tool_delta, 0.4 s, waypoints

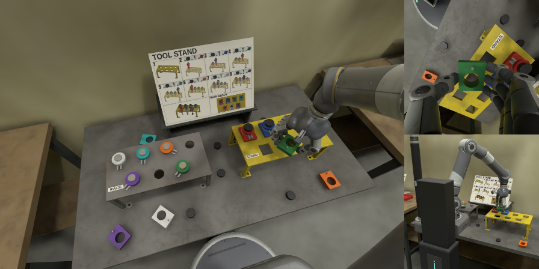R 321 593 347, -4 100 3, -73 -5 69, 53, tips 0 -39 176, 30 37 178, 0 37 178, -30 37 178. Base. Camera 839, 0 84 54, 100 0 0

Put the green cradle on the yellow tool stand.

R437523500499503449485t500516496i500492498m500492498r500491498 B500500500
